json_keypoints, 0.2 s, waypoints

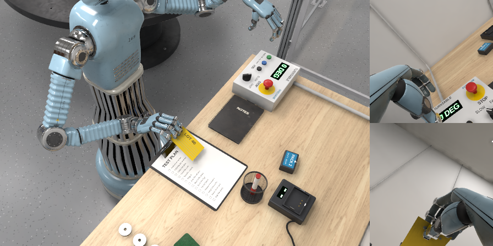R 453 -119 95, 90 16 -40, 39 7 92, 0, tips 16 80 126, 24 95 127, 6 95 127, -12 92 122, -27 94 106. L 502 389 254, 0 0 -100, -100 0 0, 84, tips 16 -39 127, 25 -139 128, 6 -139 127, -11 -140 122, -28 -143 106. Camera 932 -711 1189, -35 47 -81, 81 59 -1
{"right": {"points": [344.5, -138.1, 143.4, 448.9, -119.3, 86.3, 456.7, -118.0, 104.7], "thumb": [16.2, 80.1, 126.0], "index": [24.4, 94.9, 127.1], "middle": [6.2, 94.7, 126.7], "ring": [-11.5, 92.5, 122.3], "little": [-27.4, 93.6, 106.4]}, "left": {"points": [501.9, 388.3, 373.7, 449.9, 388.5, 253.7, 553.9, 388.6, 253.7], "thumb": [16.3, -38.5, 127.2], "index": [24.7, -139.0, 127.6], "middle": [6.4, -139.0, 127.4], "ring": [-11.3, -140.4, 122.3], "little": [-27.7, -142.7, 106.3]}}

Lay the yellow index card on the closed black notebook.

{"right": {"points": [359.4, -78.1, 152.7, 461.2, -58.8, 91.4, 469.9, -57.3, 109.6], "thumb": [17.3, 86.4, 123.3], "index": [23.6, 90.2, 125.4], "middle": [6.2, 93.5, 126.6], "ring": [-11.4, 91.3, 122.2], "little": [-27.2, 93.5, 106.4]}, "left": {"points": [502.0, 388.6, 373.4, 449.9, 388.6, 253.5, 554.0, 388.7, 253.4], "thumb": [16.3, -38.4, 127.2], "index": [24.7, -139.7, 127.5], "middle": [6.4, -139.7, 127.4], "ring": [-11.3, -140.8, 122.3], "little": [-27.8, -142.5, 106.5]}}
